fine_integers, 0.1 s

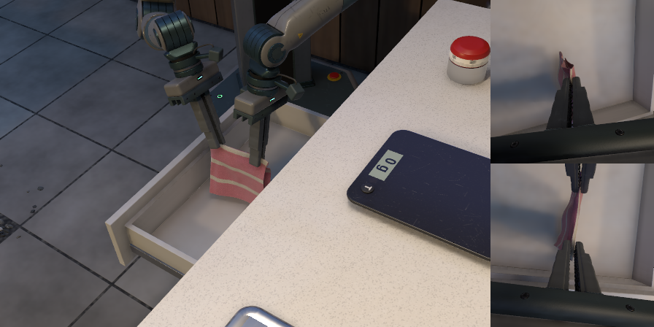R 590 -250 166, 36 19 -91, 70 -70 13, 8. L 667 -171 164, 15 -17 -97, 69 -69 23, 3. Camera 1648 -267 1076, -73 5 -68, 16 98 -9
58951,-24955,16636,-27985,-11966,-6405,781,66667,-17093,16392,27013,11138,1040,334

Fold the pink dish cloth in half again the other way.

58769,-24792,16422,-27989,-11968,-6392,757,66512,-16928,16178,27002,11137,1052,132
